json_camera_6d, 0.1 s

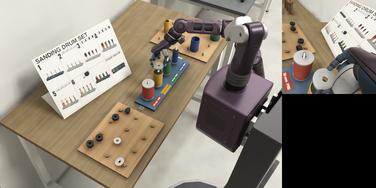R 80 -135 1418, 0 90 44, -100 4 -6, 27, tips 12 12 104, 13 65 105, 5 38 53, -9 36 47, -18 35 43. Base. Camera 1107, 0 -67 -74
{"arm": {"position": [0.080, -0.135, 1.418], "rotation": [0.071, 0.440, -0.895, -0.997, 0.036, -0.062], "gripper": 0.027, "thumb": [0.012, 0.012, 0.104], "index": [0.013, 0.065, 0.105], "middle": [0.005, 0.038, 0.053], "ring": [-0.009, 0.036, 0.047], "little": [-0.018, 0.035, 0.043]}, "base": [0.000, 0.000, 0.000]}

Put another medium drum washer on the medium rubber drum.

{"arm": {"position": [0.080, -0.128, 1.424], "rotation": [0.072, 0.440, -0.895, -0.997, 0.036, -0.062], "gripper": 0.012, "thumb": [0.013, 0.023, 0.103], "index": [0.013, 0.054, 0.104], "middle": [0.005, 0.038, 0.053], "ring": [-0.009, 0.036, 0.047], "little": [-0.018, 0.035, 0.042]}, "base": [0.000, 0.000, 0.000]}
